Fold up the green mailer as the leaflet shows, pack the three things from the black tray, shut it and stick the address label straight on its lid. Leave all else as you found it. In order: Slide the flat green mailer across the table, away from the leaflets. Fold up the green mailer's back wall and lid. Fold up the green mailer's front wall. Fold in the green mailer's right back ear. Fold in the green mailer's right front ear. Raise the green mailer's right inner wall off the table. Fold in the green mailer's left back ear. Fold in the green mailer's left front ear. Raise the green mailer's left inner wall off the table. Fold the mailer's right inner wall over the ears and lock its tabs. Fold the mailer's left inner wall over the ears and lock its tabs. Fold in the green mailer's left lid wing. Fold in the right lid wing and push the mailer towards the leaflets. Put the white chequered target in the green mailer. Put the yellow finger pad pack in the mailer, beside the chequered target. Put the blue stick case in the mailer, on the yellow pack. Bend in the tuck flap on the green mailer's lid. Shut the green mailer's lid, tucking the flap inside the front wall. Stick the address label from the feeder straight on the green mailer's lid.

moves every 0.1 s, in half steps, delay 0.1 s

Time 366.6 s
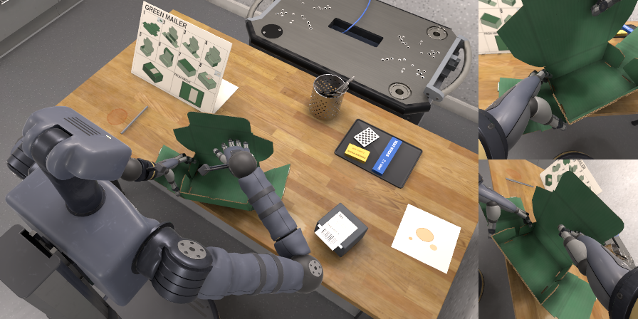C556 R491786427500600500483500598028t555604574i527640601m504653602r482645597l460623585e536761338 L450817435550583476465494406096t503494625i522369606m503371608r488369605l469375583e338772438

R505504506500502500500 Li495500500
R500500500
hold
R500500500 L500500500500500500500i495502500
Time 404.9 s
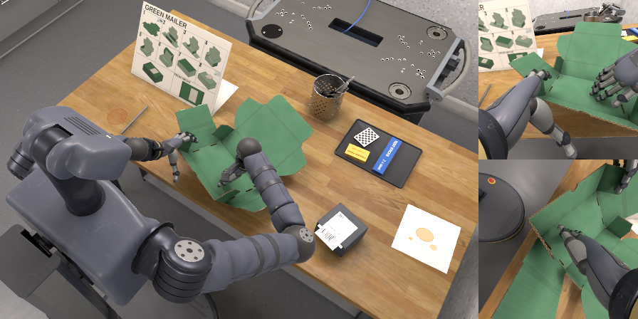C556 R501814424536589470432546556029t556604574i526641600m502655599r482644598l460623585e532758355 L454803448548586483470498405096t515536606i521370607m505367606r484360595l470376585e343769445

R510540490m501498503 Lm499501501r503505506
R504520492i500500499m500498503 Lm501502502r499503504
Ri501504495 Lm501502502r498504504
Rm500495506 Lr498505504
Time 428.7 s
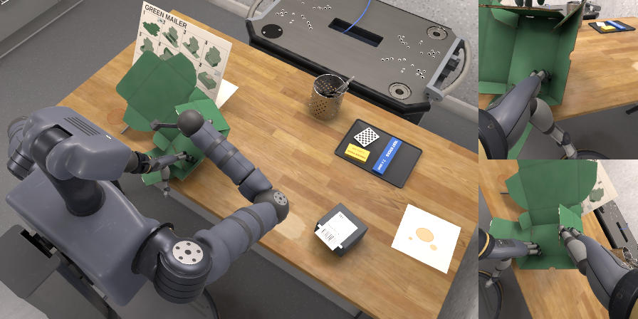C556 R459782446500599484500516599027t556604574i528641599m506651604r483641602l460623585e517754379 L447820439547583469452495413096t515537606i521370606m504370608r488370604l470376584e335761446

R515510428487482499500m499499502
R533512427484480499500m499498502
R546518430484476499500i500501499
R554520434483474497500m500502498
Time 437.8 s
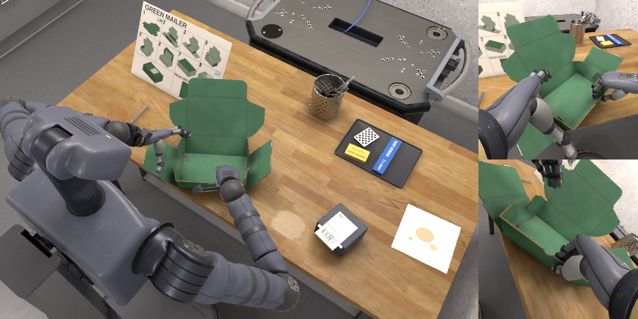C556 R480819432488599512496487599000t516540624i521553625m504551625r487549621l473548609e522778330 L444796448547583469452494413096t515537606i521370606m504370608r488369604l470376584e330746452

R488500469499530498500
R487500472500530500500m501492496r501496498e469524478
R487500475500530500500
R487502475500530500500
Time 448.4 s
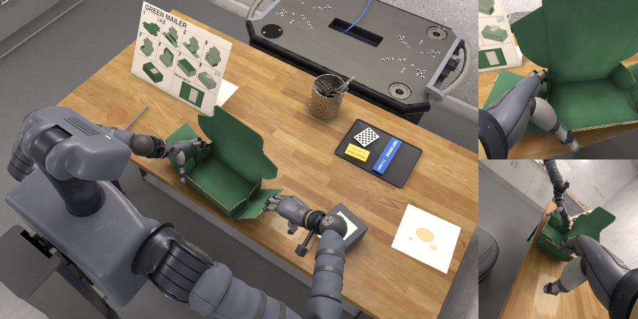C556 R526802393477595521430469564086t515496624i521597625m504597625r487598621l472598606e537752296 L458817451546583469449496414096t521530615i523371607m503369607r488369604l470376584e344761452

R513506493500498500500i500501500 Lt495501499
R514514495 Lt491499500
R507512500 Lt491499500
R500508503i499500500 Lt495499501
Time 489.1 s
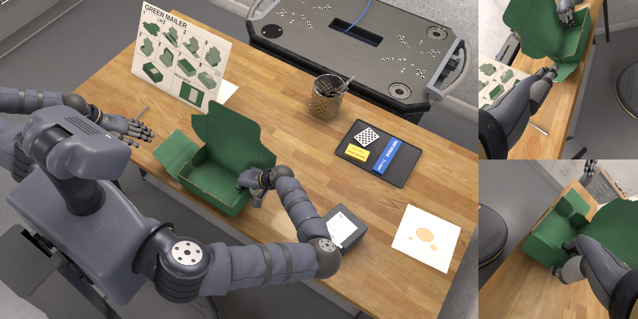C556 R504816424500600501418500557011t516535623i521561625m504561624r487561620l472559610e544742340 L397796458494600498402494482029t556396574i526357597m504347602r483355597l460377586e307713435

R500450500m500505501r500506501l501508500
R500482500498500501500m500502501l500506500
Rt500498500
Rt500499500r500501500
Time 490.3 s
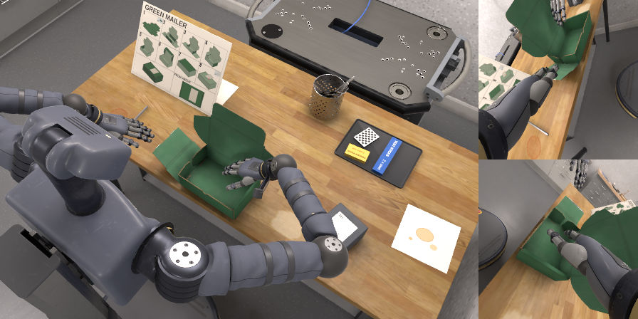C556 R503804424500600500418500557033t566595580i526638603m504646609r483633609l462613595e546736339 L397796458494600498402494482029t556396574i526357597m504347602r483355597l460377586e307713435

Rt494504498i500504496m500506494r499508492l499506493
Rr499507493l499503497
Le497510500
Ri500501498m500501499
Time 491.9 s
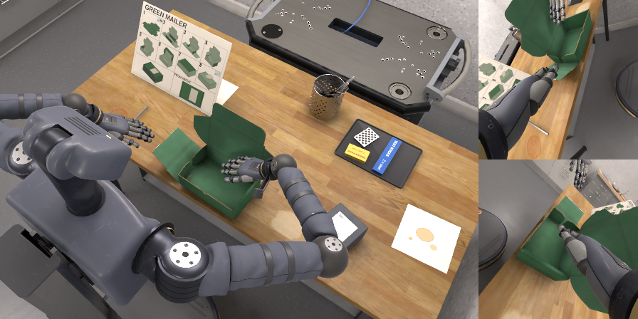C556 R504804424500600500418500557029t556604575i526641600m504654602r482645597l460623585e546736339 L397796458493600498402493482029t556396574i526357597m504347602r483355597l460377586e305721432

Le495522489
Le497524490
Le497524490
hold
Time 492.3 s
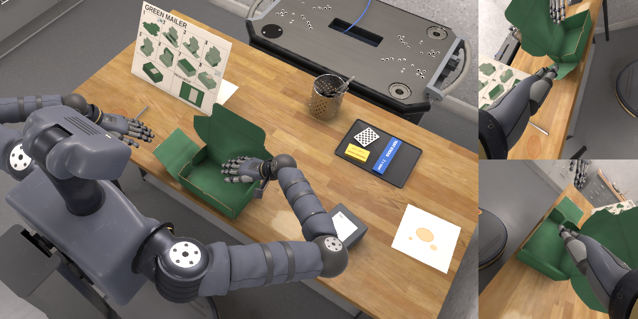C556 R503804424500600500418500557029t556604575i526641600m504654602r482645597l460623585e546736339 L397796458493600498402492482029t556396574i526357597m504347602r483355597l460377586e305726430

hold
hold
Le501490504
Le501478509
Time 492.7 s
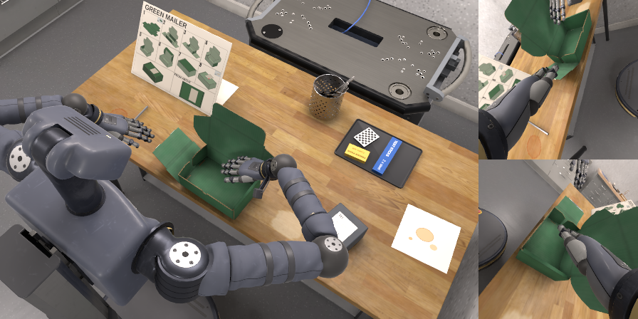C556 R503804424500600500418500557029t556604575i526641600m504654602r482645597l460623585e546736339 L397796458493600498402492482029t556396574i526357597m504347602r483355597l460377586e304728429

Le504474512
Le503476510
Le503478510
hold
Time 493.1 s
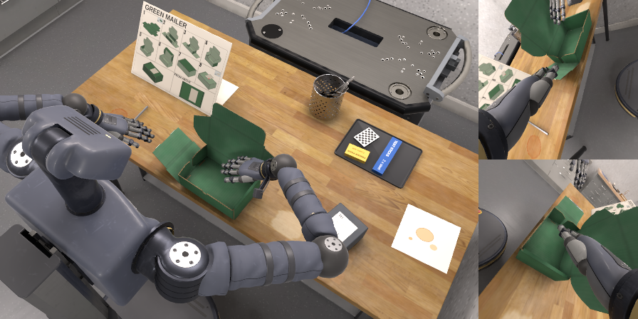C556 R503804424500600500418500557029t556604575i526641600m504654602r482645597l460623585e546736339 L397796458493600498402492482029t556396574i526357597m504347602r483355597l460377586e305723431

Le503484508
hold
Re501498502 Le503482508
hold
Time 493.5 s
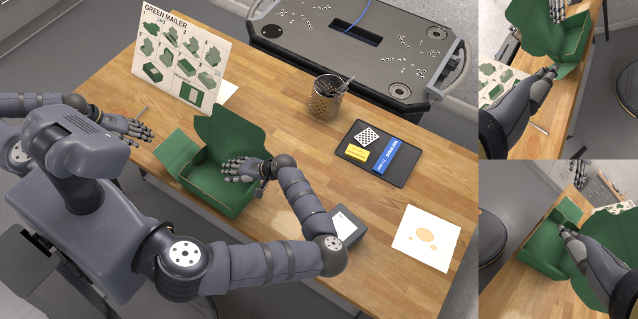C556 R503804424500600500418500557029t556604575i526641600m504654602r482645597l460623585e546735339 L397796459493600498402493482029t556396574i526357597m504347602r483355597l460377586e306719433

Re502500499 Le504486505
hold
Re500500500 Le504486505
hold
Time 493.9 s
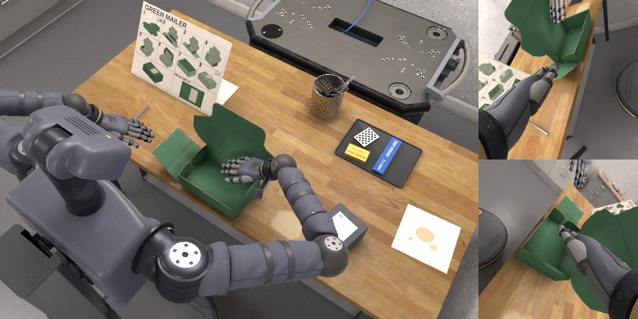C556 R503804424500600500418500557029t556604575i526641600m504654602r482645597l460623585e546736339 L397796458493600498402493482029t556396574i526357597m504347602r483355597l460377586e306717434

Re500500500 Le504486505
hold
Re500500500 Le504488505
hold
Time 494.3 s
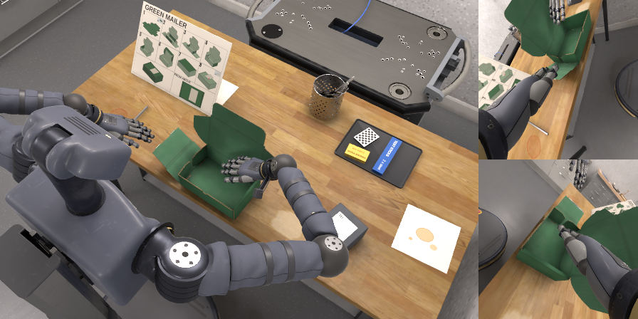C556 R503804424500600500418500557029t556604575i526641600m504654602r482645597l460623585e546736339 L397796458493600498402493482029t556396574i526357597m504347602r483355597l460377586e307714435

Le505488504
Re499506498
Le505484504
hold
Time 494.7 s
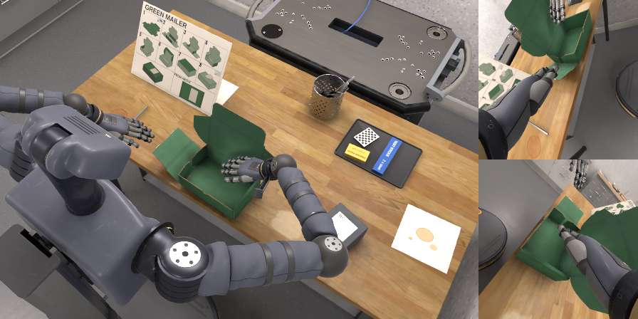C556 R503804424500600500418500557029t556604575i526641600m504654602r482645597l460623585e546736339 L397796459493600498402493482029t556396574i526357597m504347602r483355597l460377586e308712436

Le507482507
hold
Le504484505
Le509478509
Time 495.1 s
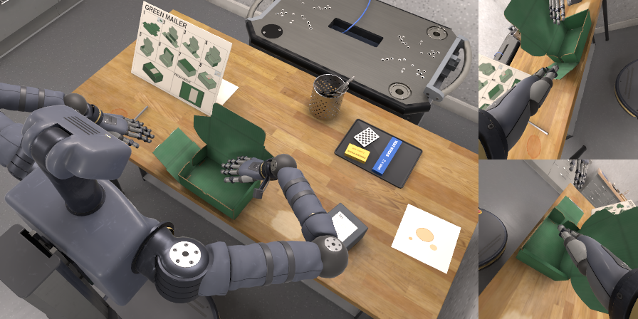C556 R503804424500600500418500557029t556604575i526641600m504654602r482645597l460623585e546736339 L397796459493600498402492482029t556396574i526357597m504347602r483355597l460377586e309709437

hold
Le509480509
Le514472512
Le517474513
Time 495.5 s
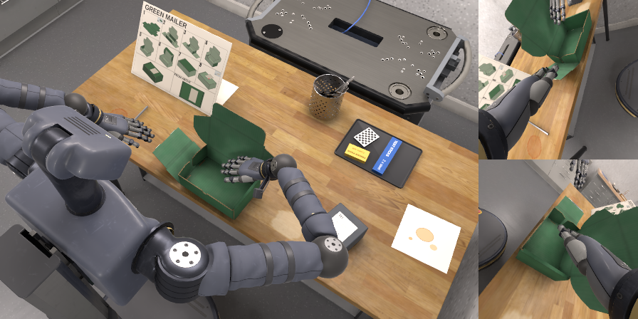C556 R503804424500600500418500557029t556604575i526641600m504654602r482645597l460623585e546736339 L397796458493600498402492482029t556396574i526357597m504347602r483355597l460377586e311705439

Le517470513
L499504506500502497500e517474513
L498522524501508494500e509506513
R499502498498502497500 L494538544501512492500
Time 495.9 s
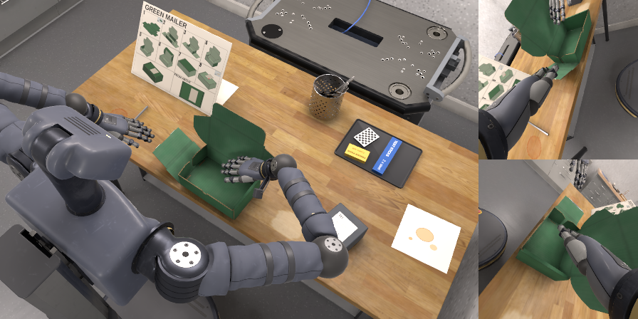C556 R504804423500600500418500557029t556604575i526641600m504654602r482645597l460623585e546736339 L397797460494600499402494484029t556396574i526357597m504347602r483355597l460377586e314699442

R493510493486508483500 L491546553500514490500
R485520486475514472500 L491552549502514489500
R484522485473516470500 L489570525503506483500
R487522485476516470500 L487590502504496478500
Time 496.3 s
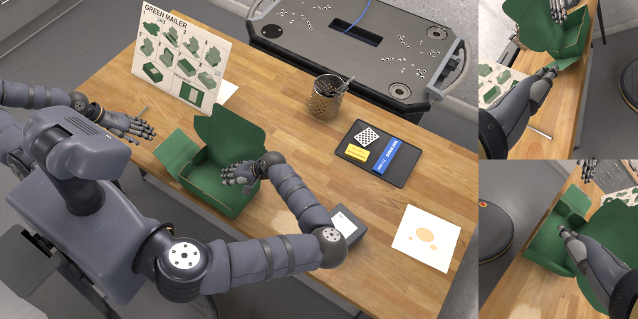C556 R502807421513598487423519562029t556604575i526641600m504654602r482645597l460623585e546734343 L396808470502600499400502493029t556396574i526357597m504347602r483355597l460377586e312713442

R491526487478514474500 L496590484504492482500
R493530487481512477500e484494546 L509580471503492488500e494580477
R496536488486510483500 L520560466503492493500e500564483
R499540491491506487500 L526542464502490499500e508540497
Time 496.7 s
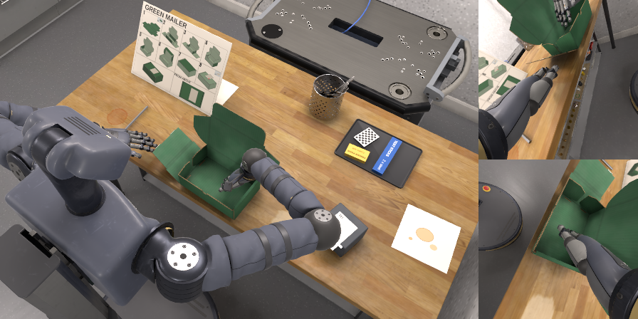C556 R501813417529591470436542564029t556604575i526641600m504654602r482645597l460623585e543732353 L396826466514599501402514487029t556396574i526357597m504347602r483355597l460377586e311729439

R501540492494502492500 L530512466
R503538493 L530486466500498500500
R502534496 L526474471
R502526496m500496503 L529462472
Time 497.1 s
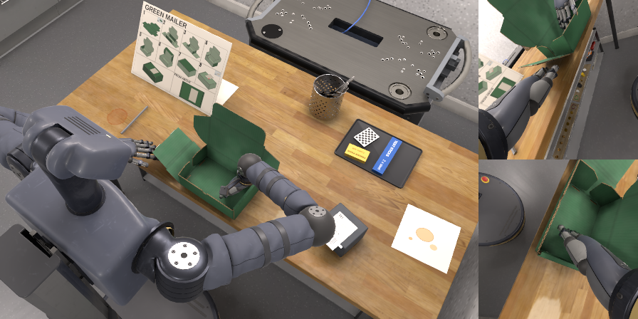C556 R501820416532589467439546564029t556604575i526641600m505654601r482645597l460623585e541735357 L403827458514599502402514484029t556396574i526357597m504347602r483355597l460377586e312734439

L532448472
Rm500498502 L531452488500508500500
Rm500499502 L526466508500520500500i500501501
Rm499498502 L524474520500528500500i500501502e515504517
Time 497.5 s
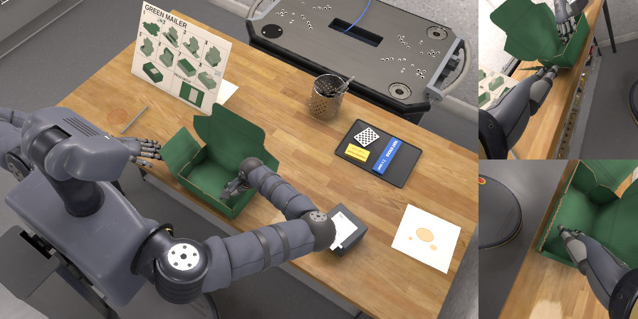C556 R501822416530590470438543566030t556604575i526641600m505655599r482645597l460623585e541736355 L409818454514599502402514488029t556396574i526357597m504347602r483355597l460377586e311733438

Rm499497504 L528476522500534500500
L540476525497544500500
Rm499497503 L552476531499552498500i501498498
Rm499496505 L556482536499556498500i501497497
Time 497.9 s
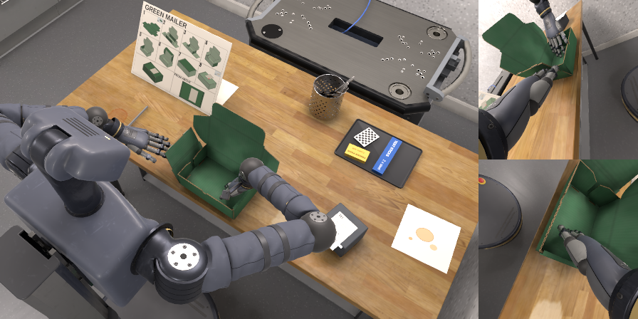C556 R501822416530591470438542566030t556604575i526641600m504655600r482645597l460623585e542736355 L416812459514599498402514517028t556396574i526358599m504347602r483355597l460377586e315739441

Rm499496505 L554488537500554500500
Rm499496504 L552494534500548500500m500499499
Rm499495505 L543496528500536500500i500501500
Rm499495506 L522500516500518503500
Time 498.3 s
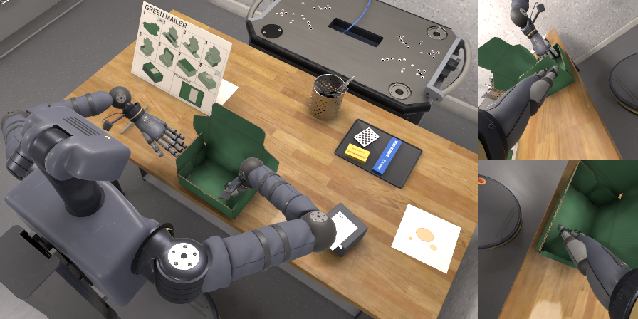C556 R501822416530591470438542566030t556604575i526641600m505655600r482645597l460623585e542736355 L427810466513599493416515552030t556396574i527356596m505347603r483355597l460377586e332756447

Lm499499499
Rm498496505 L498502501500500500500
Rm499495506
Rm499494507 Lm500499499
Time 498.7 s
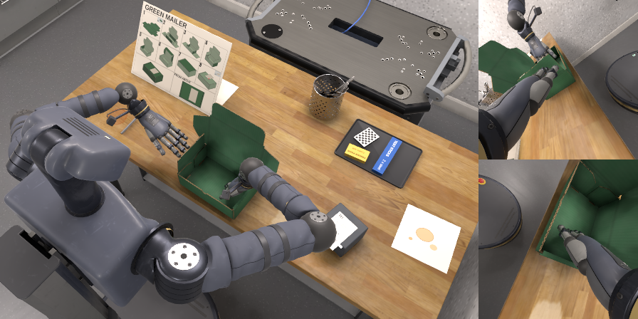C556 R501822416530591470438542566030t556604575i526641600m504655600r482645597l460623585e541736355 L429810467512599492419514556029t556396574i527357596m504347602r483355597l460377586e337758450

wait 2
Rm499494507 L502502503m501499499
hold
L502500503
Lm500499498
hold
Lm499500500
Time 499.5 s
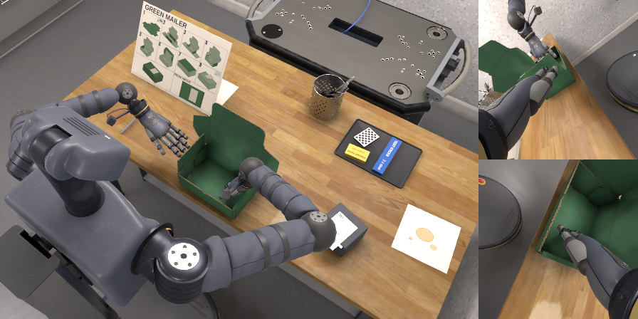C556 R501822416530591471437542566029t556604575i526641600m504654601r482645597l460623585e541736355 L429810467512599492418514556030t556396574i527357596m505346602r483355597l460377586e337758450

Lt507505502i499503504m499501501
Lt522527516i497510511m499509509r500504504
Rm499494507 Lt517556535i495525521m500522517r502512512l502504504
Lt488581545i495533523m500533520r504525519l506509510
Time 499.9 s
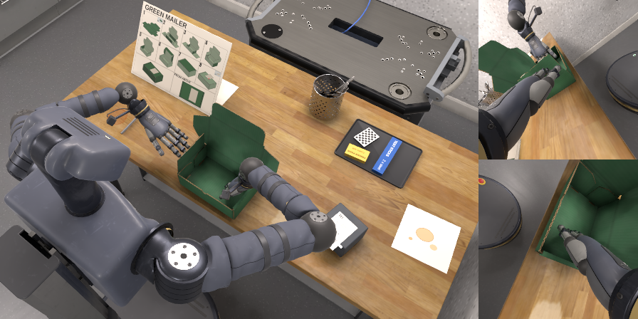C556 R501822416530591471437542566029t556604575i526641600m504654601r482645597l460623585e542736355 L429809467512599492418514556034t565404579i526361601m504349604r483356598l460377586e337758450

Rm499494506 Lt442589533i497524515m500529513r504530518l510515514
Rm499495505 Lt448559516i499514507m500521507r502518509l508510508
Rm499495505 Lt463532500m500512503r501514505l505506505
Rm499493507 Lt486512497m500511501r501507502l502503502
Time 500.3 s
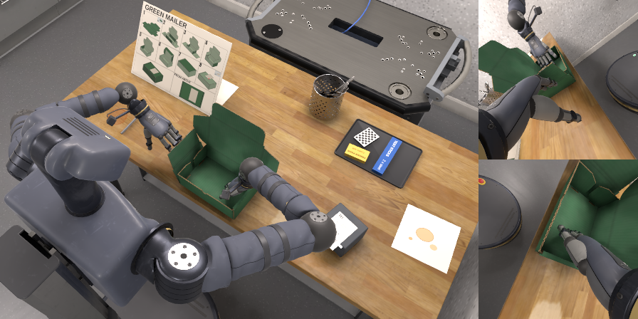C556 R501822416530591471437542566029t556604575i526641600m504654601r482645597l460623585e542736355 L429810467512599492418514556096t529501626i521392623m504386625r487386619l470393600e337758450

Lm500508500
L505502504498502497500t497495500i500505501m500507499r500506501l501504502
L513504511489504485500t499495501r500506500
Rm499492508 L521506515481506474500t499494501i500506501m500505500r500505500
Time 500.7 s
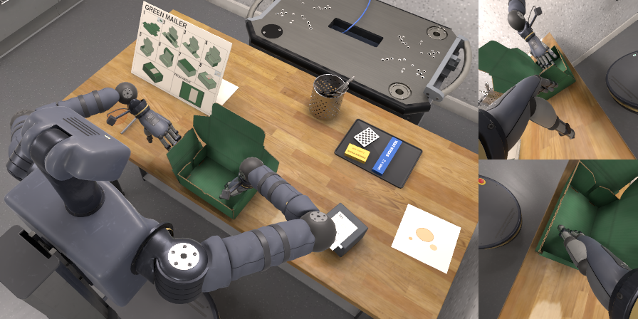C556 R501822416530591471437542566029t556604575i526641600m504654601r482645597l460623585e541736355 L429810467513599491419516556096t516510624i521396625m504398625r488394621l472397603e337758450

L521506512479504471500t500494501m500501500r500505500l500503502
Rm499492509 L520506503479502471500t500487502i500506501m500503500l500503502
Rm499493508 L519504499477500472500t501481501i500509501m500504500
Rm499492509 L520500498477500472500t500503499i500500499m500501500
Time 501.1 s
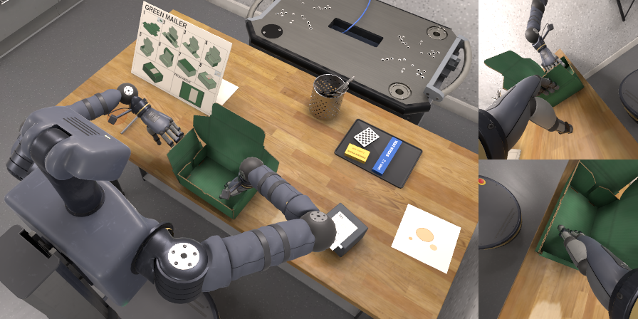C556 R501822416530591471437542566029t556604575i526641600m504653601r482645597l460623585e541736355 L434810468532592477426540555083t515501625i521403626m504402625r488402622l472400605e342765448

L523502498479500471500
L525502497479500471500i500495499m499497500
L526500496480500472500
L527500493481500477500
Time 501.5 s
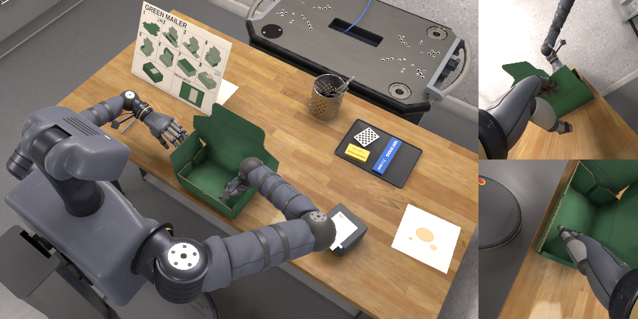C556 R501822416530591471437542566029t556604575i526641600m504653602r482645597l460623585e541736355 L439809467552577463438564546084t515502624i521403625m504404625r488402622l472402606e349772444

L529498492486500483500e529516496
L527498493492500489500e522508499
Rm499492508 L516500498496500495500m501500500e512506499
L506500501e503502500
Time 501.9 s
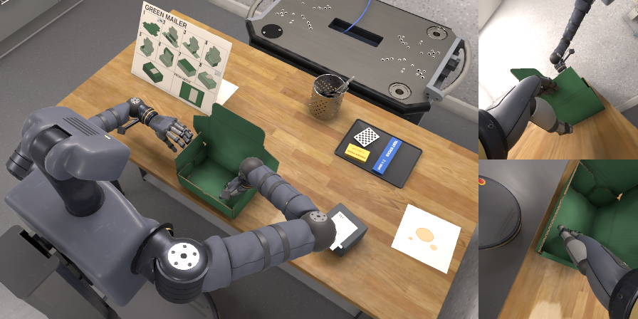C556 R501822416530591471437542566029t556604575i526641600m504653602r482645597l460623585e541736355 L445808465562565455448576539085t515503624i521403625m503402625r488402622l472402606e355776443

hold
hold
L519500492t500495500i500505500m500505500r500505500l500504502
L535498480500502500500
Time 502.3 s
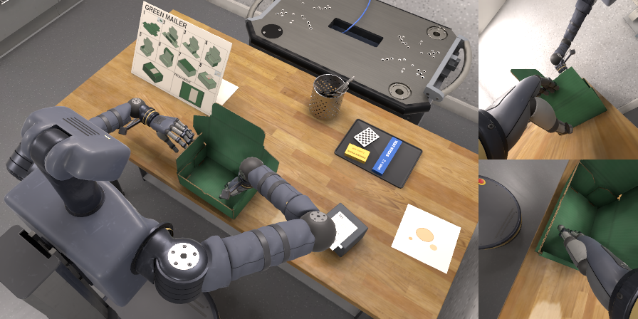C556 R501822417530591471437542566029t556604575i526641600m504653602r482645597l460623585e541736355 L446808464562564455449577538085t515503624i521403625m504402625r488402622l472402606e356776443

L538502477t500495500i500505500m500505500r500505500l500504502
L535506480t500495500i500505500m500505500r500505500l500504502
L529508482502500503500t500495500i500505500m499505500r500505500l500504502
L524510482505500506500t500495500i500505500m499505500r500505500l500504501
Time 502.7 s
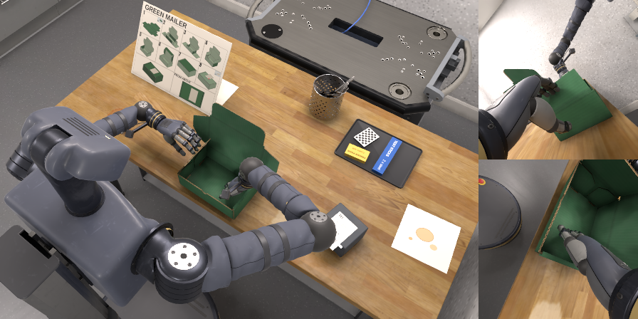C556 R501822416530591471437542566029t556604575i526641600m504653602r482645597l460623585e541736355 L453808460562564454449577539072t515497624i521410625m505410625r488409622l472407608e359778442

Rm500493508 L521512485506498508500t500495500i500505500m500505500r500505500l501506501
L519514489506498508500t500495500i500505500m500505501r500505500l500503500
L516512491505500511500t500495500i500505500m500505501r500505500l500500499
Rm500493507 L514512492508500511500t500496500i500505500m500505500r500505500l499497498
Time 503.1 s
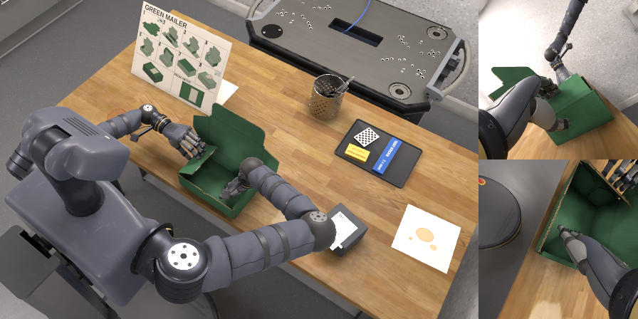C556 R501822416530591471437542566029t556604575i526641600m504654602r482645597l460623585e541736355 L457810457559569457445573541059t515491624i521417625m504417625r488415622l473417611e360779441

L511512495509500513500t500496500i500505500m500505500r500505500l499497498
L509510499511500515500t500496500i500505500m500505500r500505500l499496498e495486514
L512512499514500519500t500501500i500505500r500505500l499494498e495482521
L514514499518500524500i500505500m500499500r500505500l499492498
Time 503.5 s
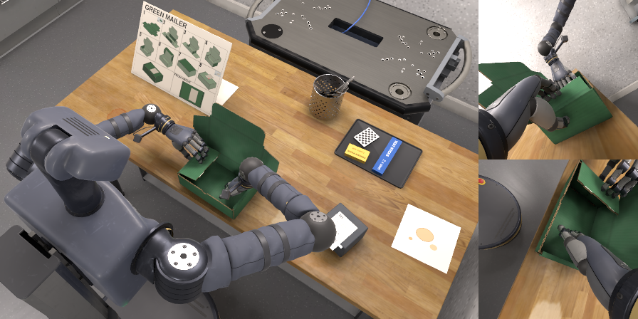C556 R501822416530591471438542566029t556604575i526641600m504654602r482645597l460623585e541736355 L459812455552577462439564546049t515487624i521423625m504422625r488422622l473418611e359777443

L513514498521500529500i500505500m500498500r500505500
Rm500492508 L512512499523500532500t500490500i500502500m500502500r500505500
L507514500525500534500r500503500
Rm499492508 L504516499523500532500t500490499r500502500
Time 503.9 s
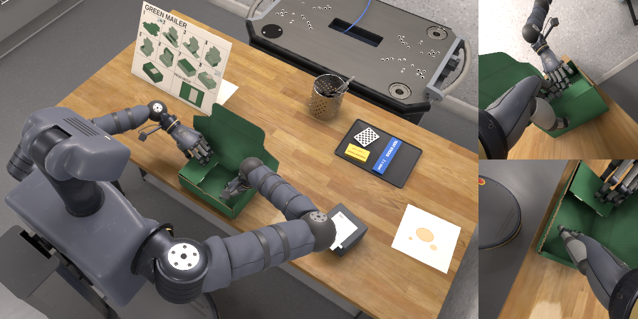C556 R501822416530591471438542566029t556604575i526641600m505654601r482645597l460623585e542736355 L460815455534591475428542555047t515487624i521428625m504422625r488428622l472410609e359773448

L504518499522500531500i500503500m500503500r500503500
L504518499520500528500i500505499m500503500
Rm500492508 L503518500518500524500t500496500i500506499m500503500r500503500
Rm500492509 L501520502516500523500t500496500m500502500
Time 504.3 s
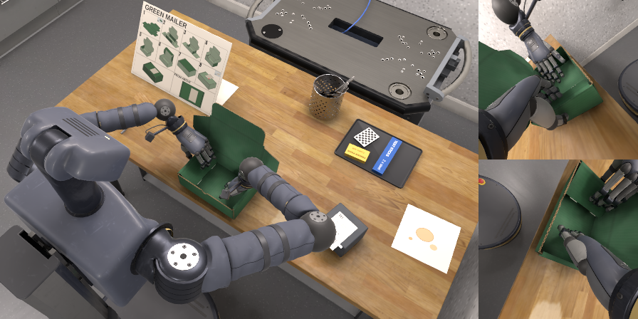C556 R501822416530591471438542566029t556604575i526641600m504653601r482645597l460623585e541736355 L460818455512599491421515559037t516480624i521429625m504427625r488431622l472410609e363768453

L500520503514500519500t500495500m500502500r500502500
L497518502512500516500m500502500r500502500
L495516504t500496499i500503500m500502500r500502500
L495516506t500497499i500504500m500502500
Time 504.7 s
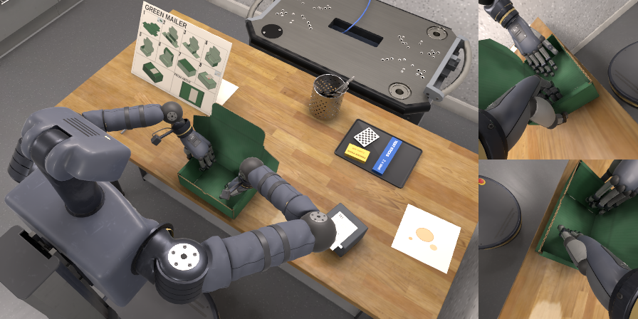C556 R501822416530591471437542566029t556604575i526641600m504654602r482645597l460623585e542736355 L459822456497600502420497560030t515476624i521432624m504430625r488434622l472410609e367766455

L493514507t500497500i500504500m500502500
L494512509498500497500t500496500m500502500
L494510509496500495500t500495499i499504499m500502499
Rm499491509 L493510507496500495500t500494499i499506499m500503499r500501500
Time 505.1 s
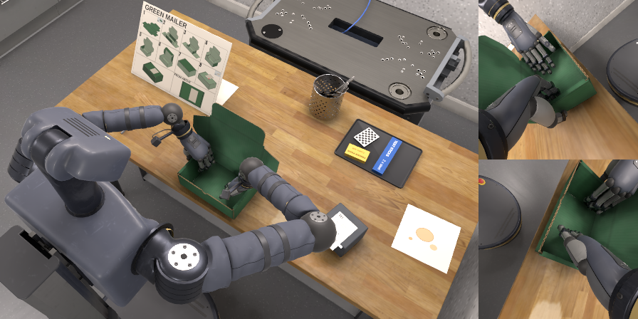C556 R501822416530591471438542566029t556604575i526641600m504654602r482645597l460623585e541736355 L458823456498600502420497560025t516473624i521433625m504432625r488434622l472410609e366767455

L493512507498500497500t500494499i500507499r500502499
Li500508499m500504500
Lt501494498i500509498m500504499
Rm500491509 Lt501492498
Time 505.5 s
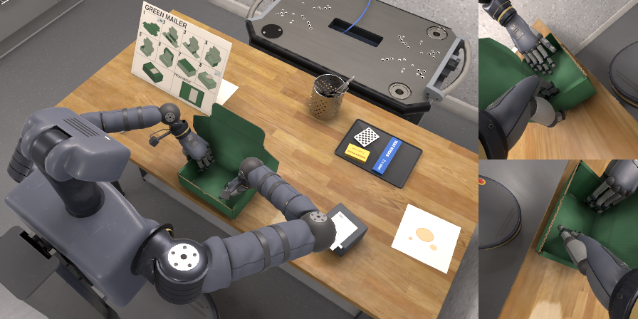C556 R501822416530591471438542566029t556604575i526641600m504654602r482645597l460623585e541736355 L458824457501600500420501560023t515471623i521433625m504432625r488434621l472410609e365767454

Lt501491498i499510498m500504499
Lt501490498i499510498
Lt501489497i499510497m500504499
Lt501489497i500511497m500505499
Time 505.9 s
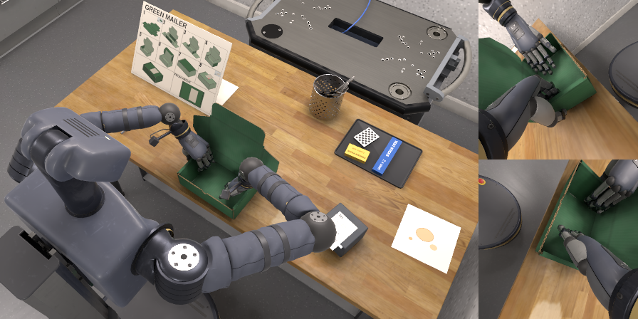C556 R501822416530591471437542566029t556604575i526641600m504654602r482645597l460623585e541736355 L458824457501600500420501560022t516470623i521434625m504433625r488434621l472410609e365767454

R501508494488502494500 Lt501488496l500501500
R488478494488508494500m500491510 Lt501487496i500512497r500502500
R473444493490514493500 Lt501486495m500505498
R454428498494520495500m501497503e498462524 Lt501484495i499513496r500503500l500502500
